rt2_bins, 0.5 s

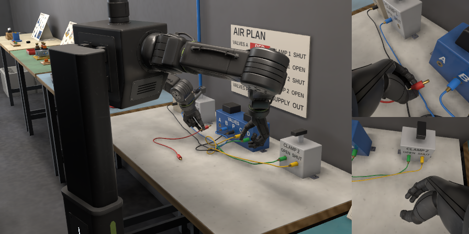R 314 -280 151, -27 61 -75, 62 -48 -62, 24, tips 13 21 105, 20 58 106, 6 58 105, -8 34 56, -18 33 50. L 496 103 52, 21 -54 -82, -43 -80 42, 7, tips 12 -29 104, 20 -49 106, 5 -48 105, -9 -36 47, -18 -35 43. Base. Camera -730 -1135 688, 62 71 -32, 74 -67 -5

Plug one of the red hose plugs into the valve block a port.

0 128 128 128 128 128 128 178 128 128 128 128 128 128 128 128 128 128 128 128 128 128 128 119 134 129 104 187 148 255 128 128 128 128 128 128 128 128 128 128 128 128 128 128 128 128 128 128
